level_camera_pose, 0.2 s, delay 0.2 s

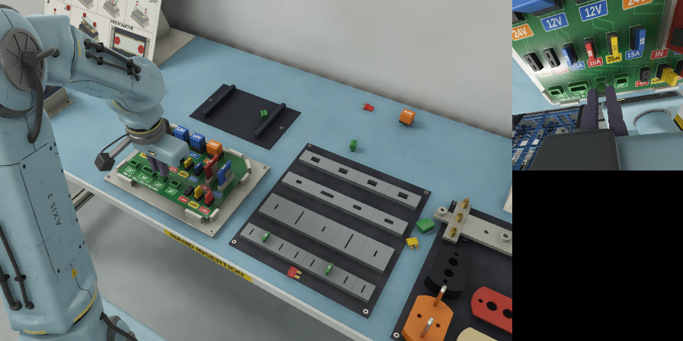R -221 647 602, 0 100 0, 84 0 -54, 11. Camera 703, -3 74 67, 100 5 0
R445662401500600500584500446011

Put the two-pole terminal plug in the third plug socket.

R445663401500600500584500446000
